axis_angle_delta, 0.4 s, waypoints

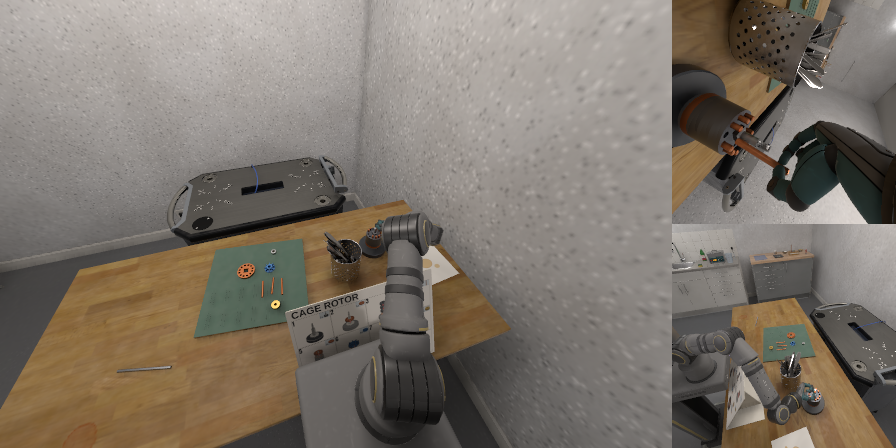R 585 -243 173, 89 -16 -43, 19 98 2, 0, tips 16 31 91, 16 46 92, 6 38 52. Base. Camera 17 134 817, 67 -21 -71, -30 -95 0

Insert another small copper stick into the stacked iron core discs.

position: 0.0 -0.1 -1.3; rotation: 0.64 -0.28 -0.71 0.5; thumb: 0.0 0.5 -0.3; index: 0.0 -0.4 -0.2; middle: 0.0 0.0 0.0
base: 0.0 0.1 0.0
